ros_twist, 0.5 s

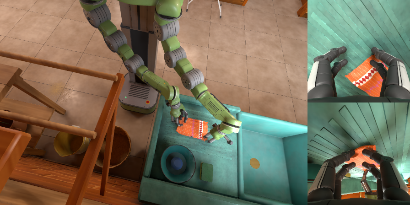R 476 420 25, 31 45 -84, -84 54 -2, 16, tips 19 -16 146, 18 16 147, -18 16 147, -18 -16 147. L 522 632 17, 2 5 -100, 71 -70 -2, 60, tips 19 38 147, 18 -38 147, -18 -38 146, -18 38 146. Camera 790 251 938, -40 -4 -91, -21 98 6

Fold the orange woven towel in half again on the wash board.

right_twist: {linear: {x: 0.000, y: 0.000, z: 0.000}, angular: {x: 0.00, y: 0.00, z: 0.00}}
right_gripper: {position: 0.018}
right_thumb: {thumb_x: 0.000, thumb_y: 0.000, thumb_z: 0.000}
right_index: {index_x: 0.000, index_y: 0.000, index_z: 0.000}
right_middle: {middle_x: 0.000, middle_y: 0.000, middle_z: 0.000}
right_ring: {ring_x: 0.000, ring_y: 0.000, ring_z: 0.000}
left_twist: {linear: {x: 0.003, y: 0.007, z: 0.000}, angular: {x: 0.00, y: 0.00, z: 0.00}}
left_gripper: {position: 0.060}
left_thumb: {thumb_x: 0.000, thumb_y: 0.000, thumb_z: 0.000}
left_index: {index_x: 0.000, index_y: 0.000, index_z: 0.000}
left_middle: {middle_x: 0.000, middle_y: 0.000, middle_z: 0.000}
left_ring: {ring_x: 0.000, ring_y: 0.000, ring_z: 0.000}
